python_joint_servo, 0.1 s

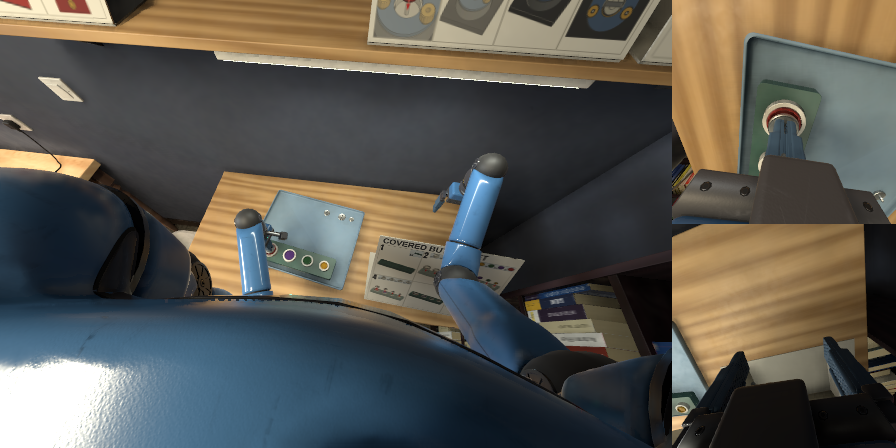R joints 7 26 88 0 -114 -7, 575 -277 211, 0 0 -100, 0 -100 0, 94. L joints 28 -11 109 0 -97 59, 333 349 69, 1 0 -100, 100 -5 1, 2. Torso joints 806. Base. Camera 91 15 892, 44 11 -89, 25 -97 0
right.servo_j([0.124, 0.456, 1.529, 0.000, -1.986, -0.123])
right.gripper.move(0.094)
left.servo_j([0.488, -0.199, 1.902, 0.003, -1.696, 1.033])
left.gripper.move(0.002)
torso.move(0.806)
base.move(0.000, 0.000, 0.000)

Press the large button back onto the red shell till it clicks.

left.servo_j([0.489, -0.196, 1.897, 0.003, -1.694, 1.033])
left.gripper.move(0.000)
